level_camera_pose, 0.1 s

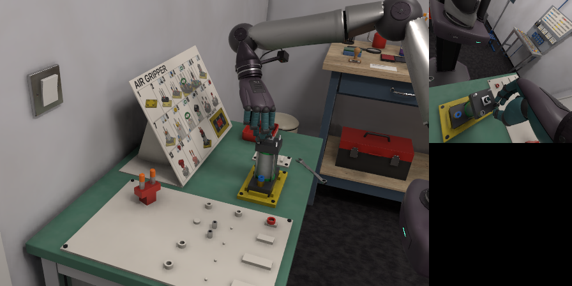R 137 433 908, -1 100 -1, 33 0 -94, 14, tips 15 32 125, 23 61 125, 6 62 126, -10 40 66, -21 39 59. Base. Camera 588, 3 46 89, 100 -6 0
R534608477499600499533500406014t500500500i500500500m500500500r500500500l500500500 B500500500

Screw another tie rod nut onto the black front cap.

R534609477500600500543500410006t500507500i500495500m500494500l500501499
